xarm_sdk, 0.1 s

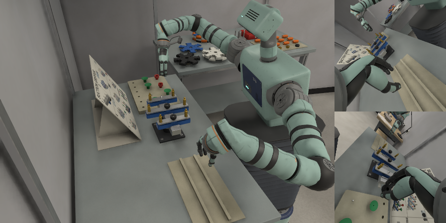R 482 -189 181, 0 0 -100, 32 95 0, 20, tips 13 22 106, 18 54 106, 4 54 106. L 441 356 139, 0 0 -100, -13 99 0, 36, tips 13 -15 104, 18 -64 105, 3 -63 105. Base. Camera 656 911 750, -13 -80 -58, -98 18 -3
right.set_servo_cartesian([481.5, -189.0, 181.0, -179.9, 0.2, 161.5])
right.set_gripper_position(208)
right.move_thumb(12.9, 21.9, 105.8)
right.move_index(18.2, 54.2, 105.7)
right.move_middle(3.6, 54.2, 105.9)
left.set_servo_cartesian([441.3, 355.8, 139.5, -180.0, 0.3, -172.6])
left.set_gripper_position(377)
left.move_thumb(12.7, -15.0, 104.3)
left.move_index(17.9, -63.5, 105.1)
left.move_middle(3.1, -63.2, 105.0)
base.move(0.0, 0.0, 0.0)

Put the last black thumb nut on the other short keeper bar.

right.set_servo_cartesian([487.6, -171.5, 191.9, -179.9, 0.1, 169.7])
right.set_gripper_position(50)
right.move_thumb(12.7, 30.0, 104.3)
right.move_index(17.8, 50.3, 104.5)
right.move_middle(3.9, 49.9, 104.1)
left.set_servo_cartesian([441.8, 356.0, 139.5, -180.0, 0.3, -172.6])
left.set_gripper_position(379)
left.move_thumb(12.9, -14.8, 104.3)
base.move(0.1, 0.0, 0.0)
